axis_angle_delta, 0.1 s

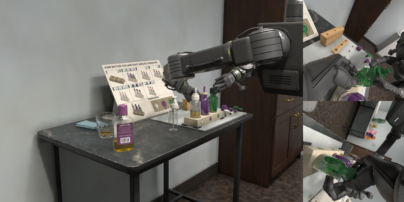R 440 -128 147, 77 47 -43, -52 85 -1, 22, tips 14 22 104, 20 61 106, 3 52 103, -8 36 47, -19 35 43. L 467 -114 99, -85 -31 -42, -50 74 45, 11, tips 12 -28 104, 17 -53 105, 4 -50 105, -11 -48 102, -23 -49 92. Base. Camera -310 1153 397, 65 -73 -20, -75 -66 -1

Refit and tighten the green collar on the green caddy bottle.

right position: 0.0 0.0 -0.6; rotation: -0.03 0.04 1.00 10.5; gripper: 0.4; thumb: 0.0 2.0 -0.7; index: -0.2 -1.3 -0.3; middle: 0.1 -0.4 -0.1; ring: 0.0 0.0 0.0; little: 0.0 0.0 0.0
left position: -0.2 -0.2 -0.1; rotation: 0.21 0.56 -0.80 0.2; gripper: 0.0; thumb: 0.2 -0.4 -0.1; index: 0.0 0.3 -0.1; middle: 0.0 0.0 0.0; ring: 0.0 0.0 0.0; little: 0.0 0.1 0.0
base: 0.0 0.0 0.0
